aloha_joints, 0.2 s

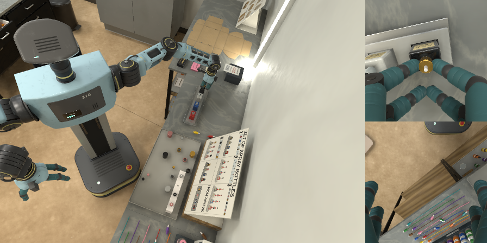R joints -19 131 45 121 132 -85 -38, 357 -202 399, 0 0 -100, 0 100 0, 112, tips 19 -66 131, 19 66 131, -19 66 131, -19 -66 131. L joints 103 119 -122 57 -84 69 56, 75 753 87, 0 0 -100, -47 89 0, 11, tips 19 13 131, 19 -14 130, -19 -7 128, -19 7 128. Torso joints 724. Base. Camera 711 15 1198, -37 35 -86, 51 85 13
[1.795, 2.075, -2.133, 0.986, -1.458, 1.208, 0.976, 0.10, 0.019, 0.013, 0.131, 0.019, -0.014, 0.130, -0.019, -0.007, 0.128, -0.019, 0.007, 0.128, -0.339, 2.281, 0.782, 2.119, 2.303, -1.479, -0.661, 1.00, 0.019, -0.066, 0.131, 0.019, 0.066, 0.131, -0.019, 0.066, 0.131, -0.019, -0.066, 0.131, 0.724, 0.000, 0.000, 0.000]

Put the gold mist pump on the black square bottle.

[1.780, 2.121, -2.102, 1.074, -1.493, 1.209, 0.388, 0.00, 0.019, 0.004, 0.127, 0.019, -0.001, 0.125, -0.019, -0.001, 0.126, -0.019, 0.002, 0.126, -0.339, 2.283, 0.783, 2.118, 2.304, -1.479, -0.661, 1.00, 0.019, -0.066, 0.131, 0.019, 0.066, 0.131, -0.019, 0.066, 0.131, -0.019, -0.066, 0.131, 0.724, 0.000, 0.000, 0.000]
